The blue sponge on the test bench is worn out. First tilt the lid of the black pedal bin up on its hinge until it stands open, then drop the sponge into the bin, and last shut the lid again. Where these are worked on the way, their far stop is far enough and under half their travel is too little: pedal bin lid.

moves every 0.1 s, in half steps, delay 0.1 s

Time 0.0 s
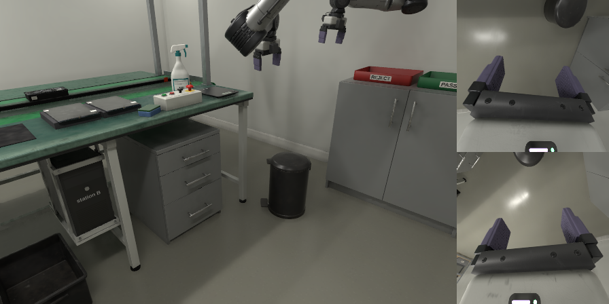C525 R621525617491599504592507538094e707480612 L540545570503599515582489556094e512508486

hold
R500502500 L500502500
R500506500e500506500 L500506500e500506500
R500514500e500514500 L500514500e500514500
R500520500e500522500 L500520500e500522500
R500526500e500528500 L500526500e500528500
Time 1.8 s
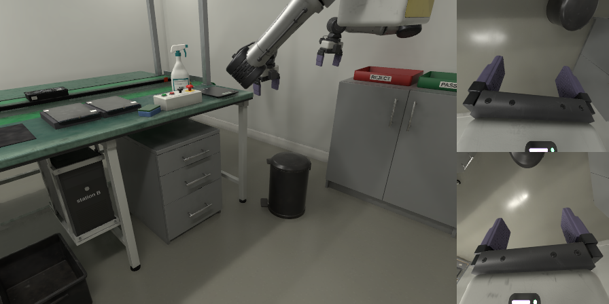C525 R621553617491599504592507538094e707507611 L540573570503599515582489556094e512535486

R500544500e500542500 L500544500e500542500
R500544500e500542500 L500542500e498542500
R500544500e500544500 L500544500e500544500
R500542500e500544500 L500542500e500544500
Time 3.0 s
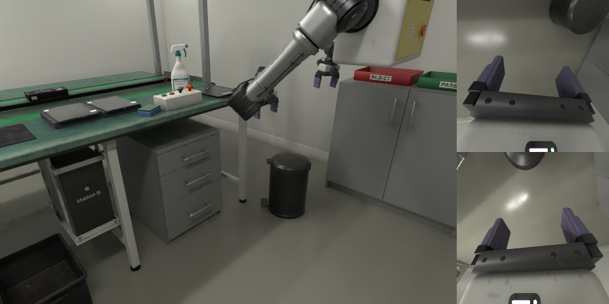C525 R621580617491599504592507538094e707534611 L540599570503599515582489556094e512561486

R500542500e500542500 L500542500e500542500
R500540500e500540500 L500540500e500540500
R500540500e500540500 L500540500e500540500
R500542500e500542500 L500542500e500542500
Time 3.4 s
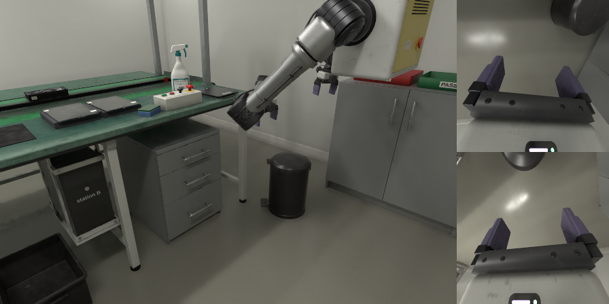C525 R621589617491599504592507538094e707542611 L540608570503599515582489556094e512570486

R500542500e500542500 L500542500e500542500
R500542500e500542500 L500542500e500542500
R500542500e500542500 L500542500e500542500
R500542500e500542500 L500542500e500542500
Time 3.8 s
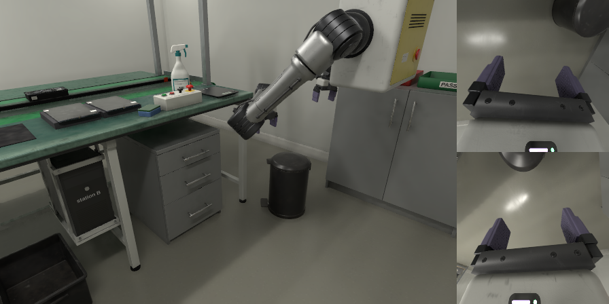C525 R621597617491599504592507538094e707551611 L540617570503599515582489556094e512579486

R500542500e500542500 L500542500e500542500
R500540500e500542500 L500542500e500542500
R500542500e500542500 L500542500e500542500
R500542500e500542500 L500542500e500542500
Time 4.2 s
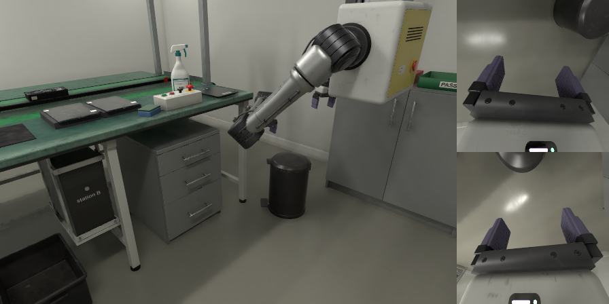C525 R621606617491599504592507538094e707560611 L540626570503599515582489556094e512588486

R500542500e500542500 L500540500e498542500
R500542500e500542500 L500542500e500542500
R500542500e500542500 L500542500e500542500
R500540500e500542500 L500542500e500542500
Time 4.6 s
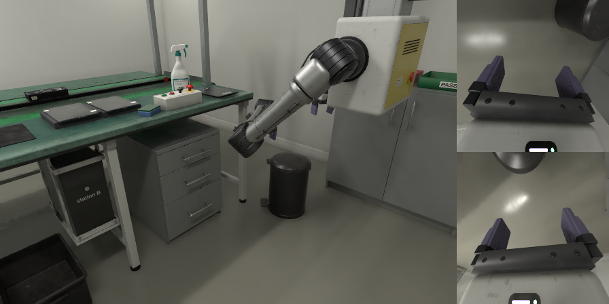C525 R621615617491599504592507538094e707569611 L540635570503599515582489556094e512597486

R502538500e500540502 L500538500e498542500
R500532500e500538502 L500530500e496540503
R500524500e500530502 L500524500e498532502
R500516500e500520500 L500518500e500520500
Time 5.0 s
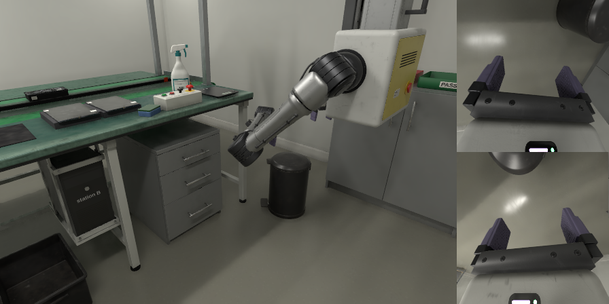C525 R621623617491599504592507538094e707577612 L540643570503599515582489556094e512605486

R500510500e500510500 L500510500e500510500
hold
L500502500
hold
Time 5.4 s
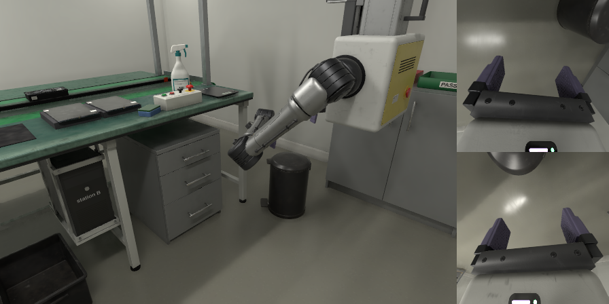C525 R621625617491599504592507538094e707580612 L540645570503599515582489556094e511608486

hold
hold
B500500506
B500501520
B500502538
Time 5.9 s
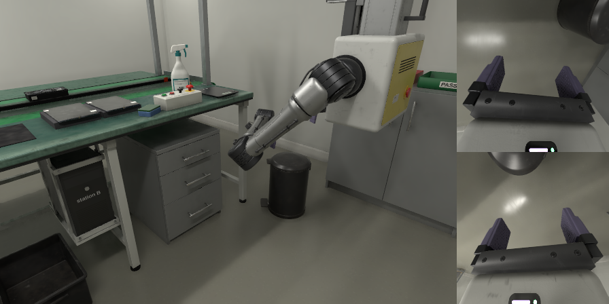C525 R620625617491599504592507539094e707580612 L539645569503599515582489557094e512608485

B500502553
B500502563
B500503569
B501503568
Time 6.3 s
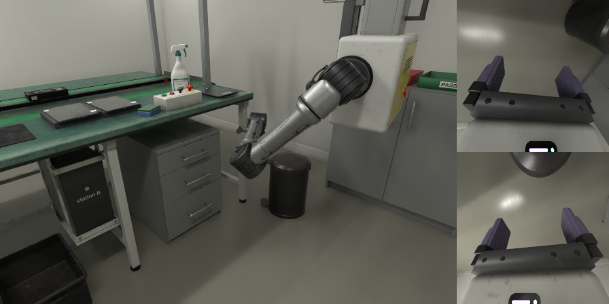C525 R597625614490599502583507555094e682580625 L526645552500599515570489571094e515608464

B501503561
B500502549
B500501534
B500500516
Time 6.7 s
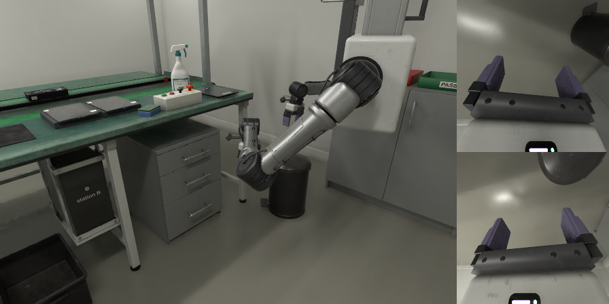C525 R579625609490599501574507566094e664580632 L518645537498599515559489580094e519608450

hold
hold
hold
hold
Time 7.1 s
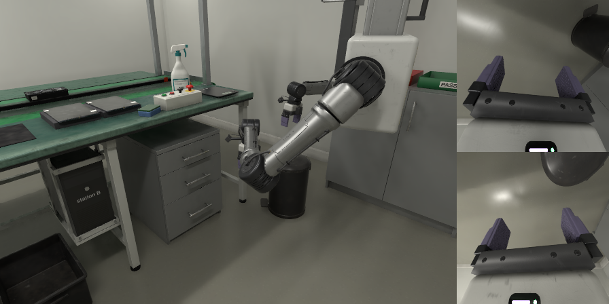C525 R578625609490599501573507567094e661580633 L518645536498599515558489581094e520608448

hold
hold
hold
R495506505503508505500
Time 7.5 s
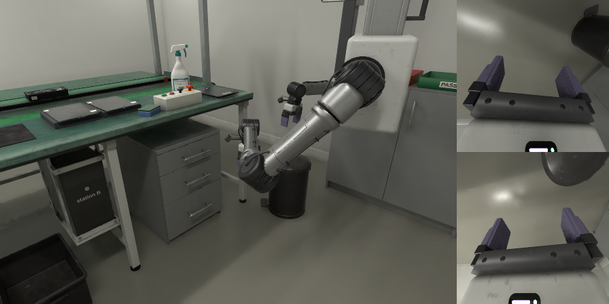C525 R578625609490599501573507567094e661580633 L518645536497599515558489581094e520608448

R488514509506516511500
R484520512510524516500
R481524514510528518500
R479526517510530520500
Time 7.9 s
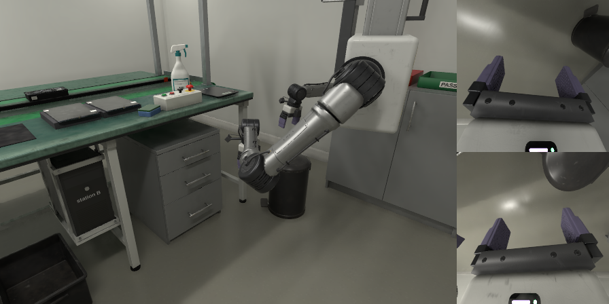C525 R575628611482598507581511558094e662582632 L518645536497599515558489581094e520608448

R479526519508532521500
R481526518506532521500
R481528518504532522500
R481528518503532522500
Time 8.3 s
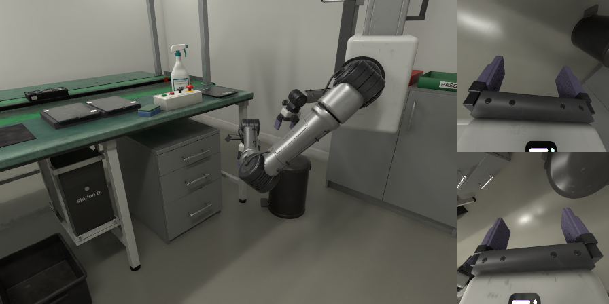C525 R571634614470594518590521539094e663587628 L518645536497599515558489581094e520608448

R480528521501532522500
R480530521499532523500e507544464
R482530520498532521500e506546462
R482532520496530521500e504542462
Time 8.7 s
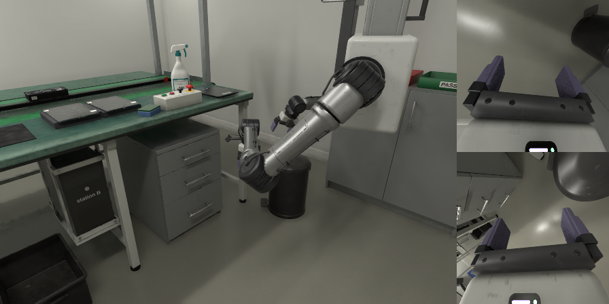C525 R567640618461588525592536518094e665595622 L518645536497599515558489581094e520608448

R482530522494530520500e502540463
R484532522492532520500e500540461
R485532524490532520500e498538462
R485532524490530519500e494538460
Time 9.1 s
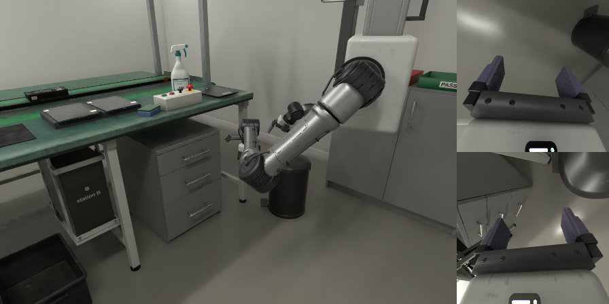C525 R563646623455584531587549495094e666604614 L518645536497599515558489581094e520608448

R485532524487530517500e490536461
R484534522485530517500
R485534524483532516500
R487534525482532514500
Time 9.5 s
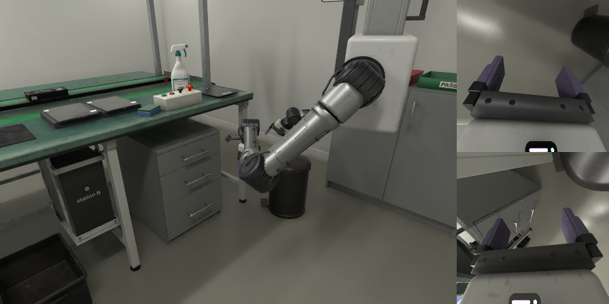C525 R560654628451581532576558471094e664611606 L518645536497599515558489581094e520608448

R487534525482530512500
R489536525480530512500
R488534523478530511500
R491534524477530509500
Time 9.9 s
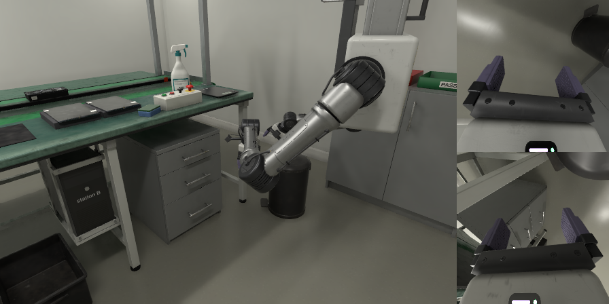C525 R557661633451581532562558447094e659617600 L518645536497599515558489581094e520608448

R489534525477528507500
R491536524477528505500
R491534524476530503500
R493534526476530501500
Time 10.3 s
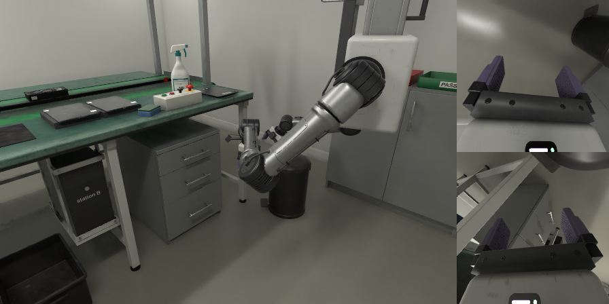C525 R555668638454584527546549426094e653621597 L518645536497599515558489581094e520608448

R493534526475530499500
R495534526475528497500
R495534524475528497500
R495532524476528495500
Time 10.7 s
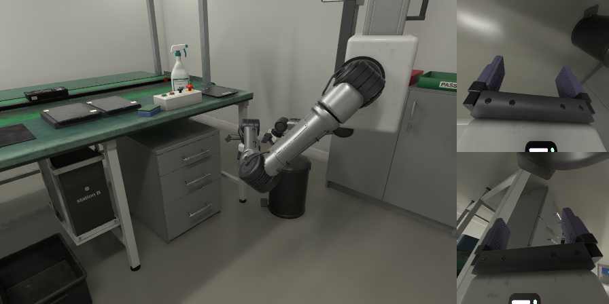C525 R553675643460589520529534410094e644623596 L518645536497599515558489581094e520608448

R497532523476528493500
R497532523476528493500
R499532523476528491500
R499530523477526488500
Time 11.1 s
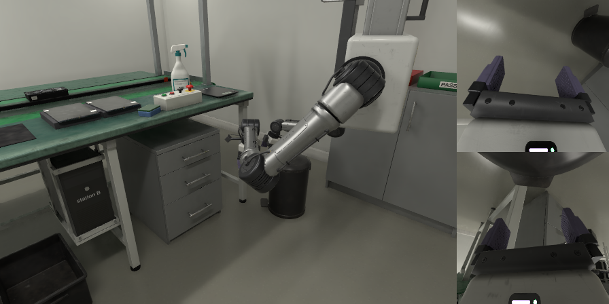C525 R552683648468594512511516402094e634623597 L518645536497599515558489581094e520608448

R498528521479526488500
R497522517483520489500
R500514510488514492500
R501506504
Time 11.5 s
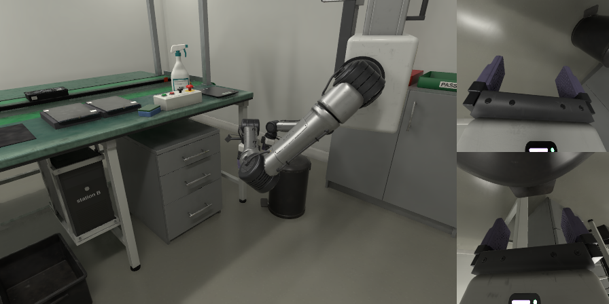C525 R552688652477597503495502400094e623620600 L518645536497599515558489581094e520608448

R502504502498502498500
hold
hold
R501522496
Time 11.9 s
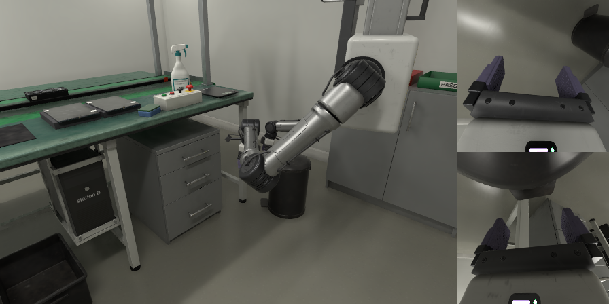C525 R552688653478597501493500400094e621619600 L518645536497599515558489581094e520608448

R506548489
R507560486
R508554490
R507546496
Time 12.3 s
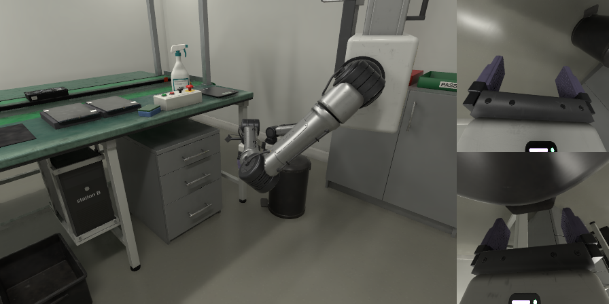C525 R553698651478597501494500400094e619620599 L518645536497599515558489581094e520608448

R506538501
R504522501
hold
hold
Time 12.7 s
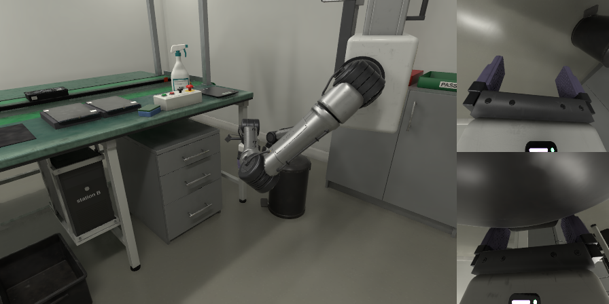C525 R554704651478597501494500400094e615619599 L518645536497599515558489581094e520608448

R502500500500500500476
hold
hold
hold
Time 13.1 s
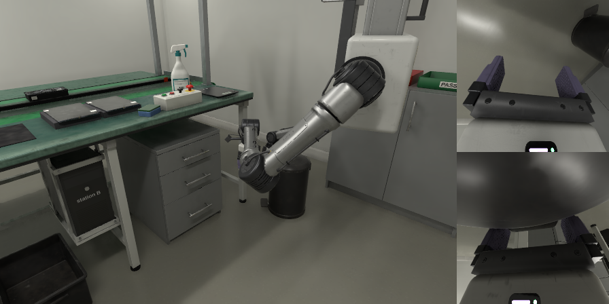C525 R555704651478597501494500400091e615619599 L518645536497599515558489581094e520608448

hold
hold
hold
hold
R500500500500500500493
R500500500500500500504
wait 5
R500472502500500510500
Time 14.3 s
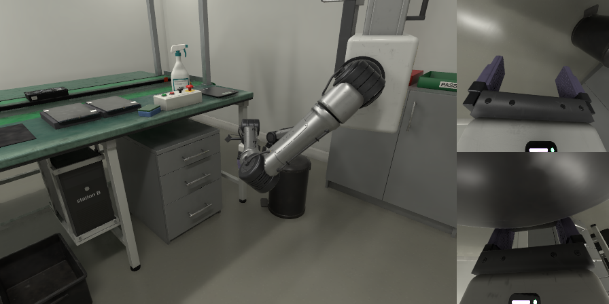C525 R554704651478597501494500400076e615619599 L518645536497599515558489581094e520608448

R502440502503500522500
R509412502502500530500e593528475
R516400501503500534500
R525394501504500538500
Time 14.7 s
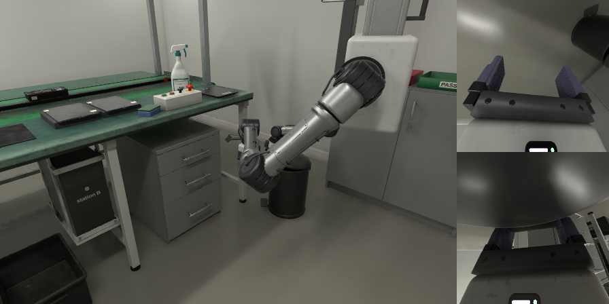C525 R555691651462593502494500400076e627622597 L518645536498599515558489581094e520608448

R533396501504500538500
R543398499504500538500
R551402500504500538500
R559406500504500538500
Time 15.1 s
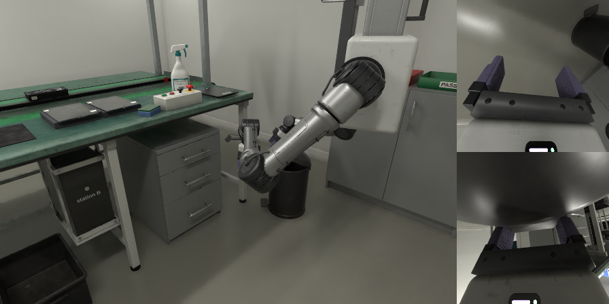C525 R562670650438579503494500400076e646625592 L518645536497599515558489581094e520608448

R565412499504502538500e575496460
R573418499504502538500e570496455
R577424498504502538500e565496452
R584432499504502538500e559496449
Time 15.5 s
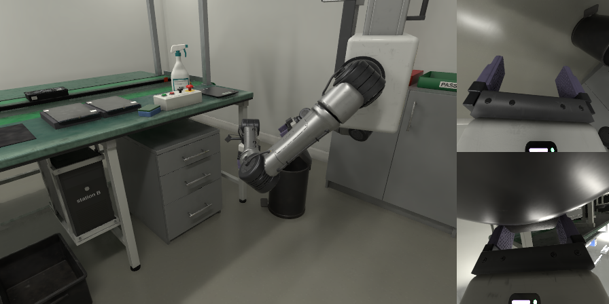C525 R576652649419558504495500400075e663624584 L518645536498599515558489581094e520608448

R589438498504502538500e550496447
R596446498504502538500e542498444
R600452498504502538500e531500444
R604462497502504538500
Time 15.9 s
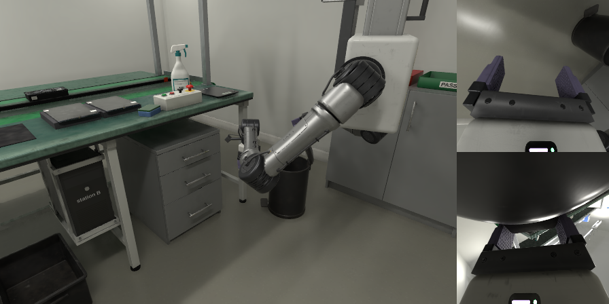C525 R594640648406534504495500400075e674623574 L518645536498599515558489581094e520608448

R602470497501504536500
R592480499501504533500
R578488500502504528500
R559494500501504522500
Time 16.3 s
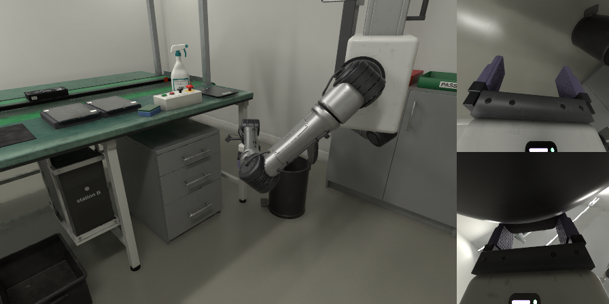C525 R614635647401509505495500400075e677623565 L518645536498599515558489581094e520608448

R543496501501504514500
R523498503
R509498504500504502500
hold
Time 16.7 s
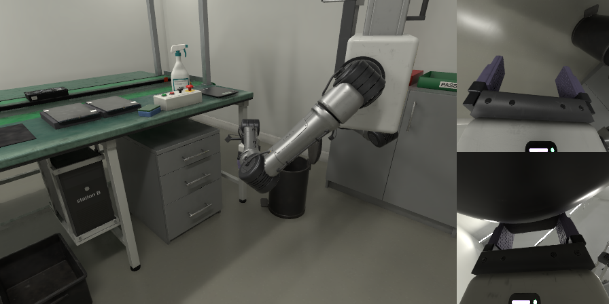C525 R621634646400501505495500400075e678623563 L518645536497599515558489581094e520608448

hold
R500500502500500500500
hold
hold
hold
R500500502500500500519
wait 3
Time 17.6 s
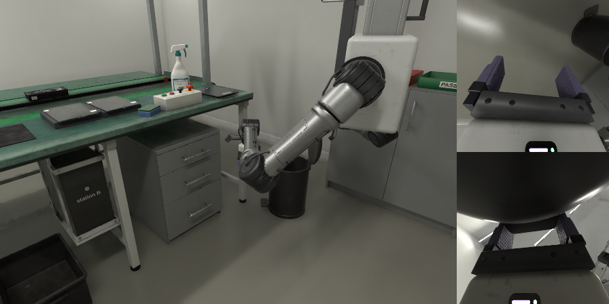C525 R621634646400500505495500400075e678623563 L518645536497599515558489581094e520608448

hold
hold
R500498500
R520484500500502500500
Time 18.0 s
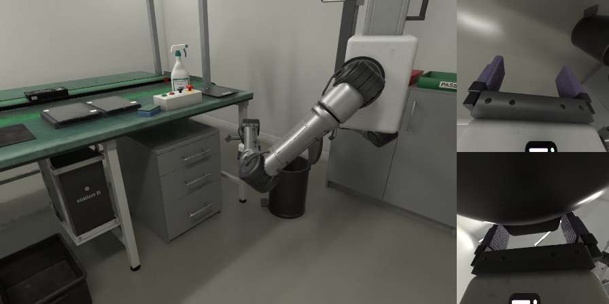C525 R621634646400500505495500400094e678623563 L518645536497599515558489581094e520608448

R545466499502504498500
R541460502505504487500
R516464509509504474500
R493470514511506467500
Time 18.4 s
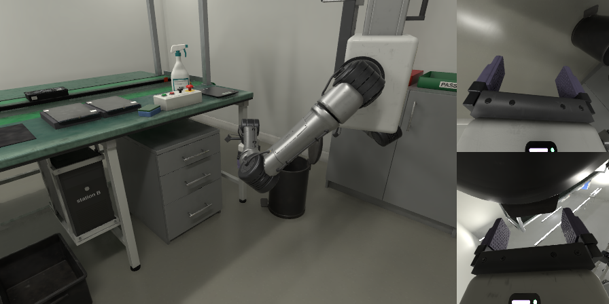C525 R627629646400504507493502400094e682621562 L518645536497599515558489581094e520608448

R482472514513506465500
R482474514513506463500
R484474513513506463500
R487474515515506464500
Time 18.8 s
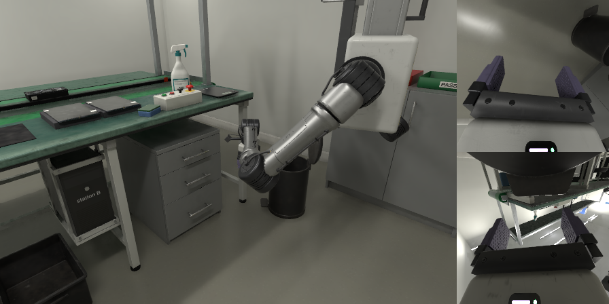C525 R625623649405528513491513401094e690616564 L518645536497599515558489581094e520608448

R486474513513504465500
R484474513513504463500
R482474514513504463500
R485474515513504463500
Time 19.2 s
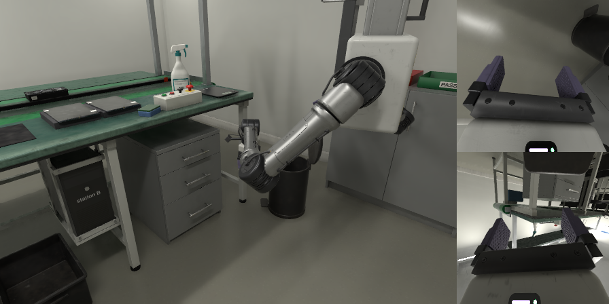C525 R622618652416550520493525404094e697608571 L518645536497599515558489581094e520608448

R484474513513502463500
R486474513513502463500
R485474515513502465500
R485474515511502463500
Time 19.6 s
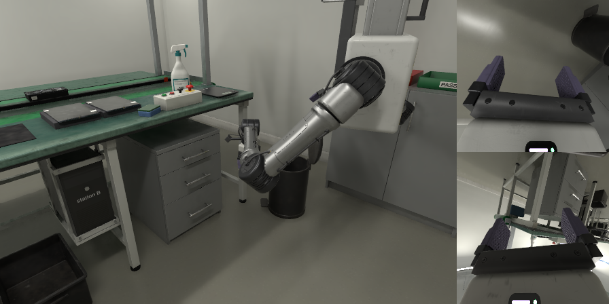C525 R619612655433569527499536407094e701600581 L518645536497599515558489581094e520608448

R484474513511502463500
R484474513511502463500
R486474513511502463500
R487472515510502461500
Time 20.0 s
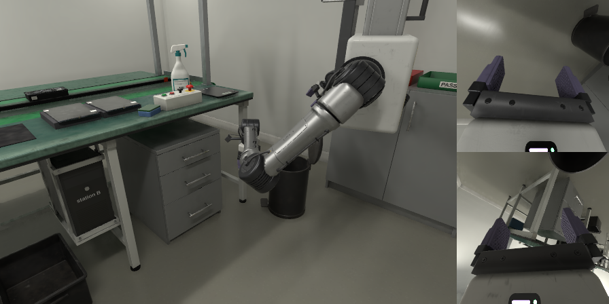C525 R616607658453581535508543410094e701592595 L518645536497599515558489581094e520608448

R486472513510500461500
R484470513511500463500
R484470513509502463500
R485470515508502461500
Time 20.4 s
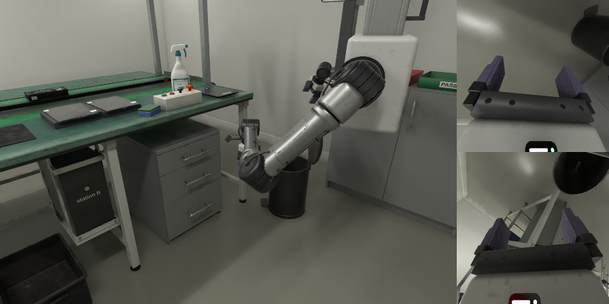C525 R613601661477588542520547414094e697580610 L518645536497599515558489581094e520608448

R485470515508500461500
R486470513508500461500
R486470511508502461500
R486470513508502461500
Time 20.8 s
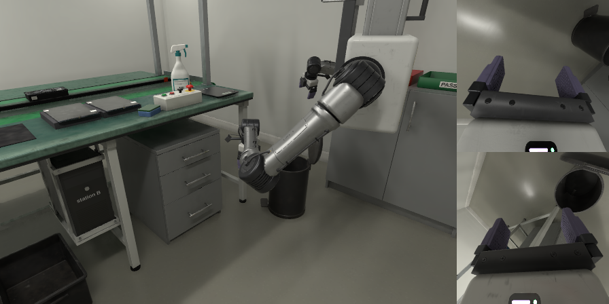C525 R610595664501588548532545417094e689566624 L518645536497599515558489581094e520608448

R486470513507502464500
R488474511506502470500
R491480508503500477500
R495490503501500487500
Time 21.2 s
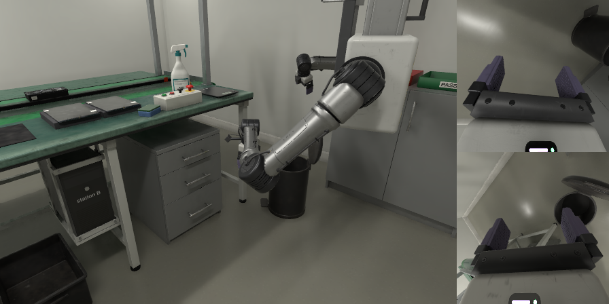C525 R607589666524581553541541419094e678552634 L518645536497599515558489581094e520608448

hold
hold
R502502500500500500500
R500500500
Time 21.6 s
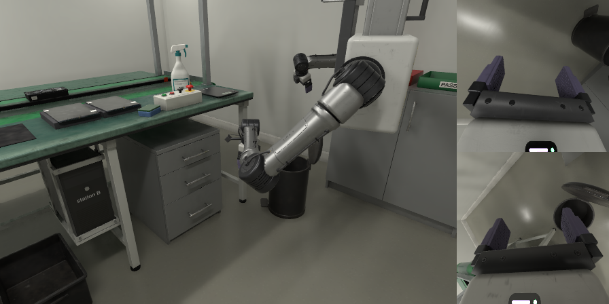C525 R607587667528580554544539419094e675549636 L518645536497599515558489581094e520608448

B501503504
B504511513
B508520525
B512530537
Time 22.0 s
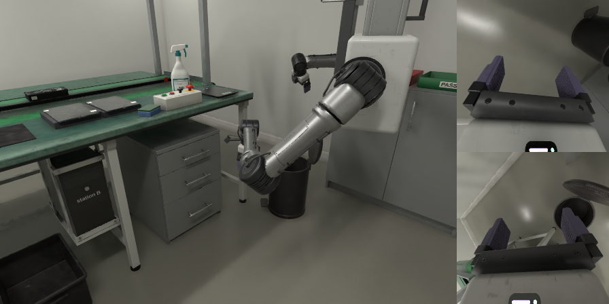C525 R602587665527579555546539420094e672549636 L516645533497599515556489582094e520608445

B515538547
B520546556
B525551563
B529555569
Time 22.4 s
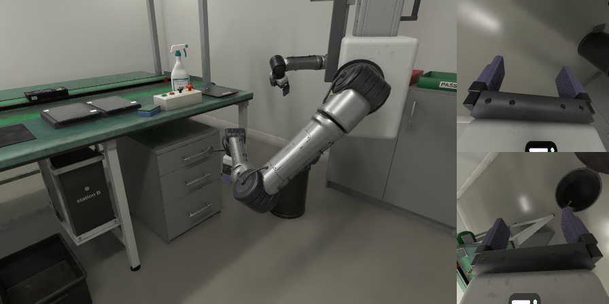C525 R564587648519579558557539427094e642549630 L498645504495599514544489589094e515608422

B534557574
B539558577
B543557578
B545553576
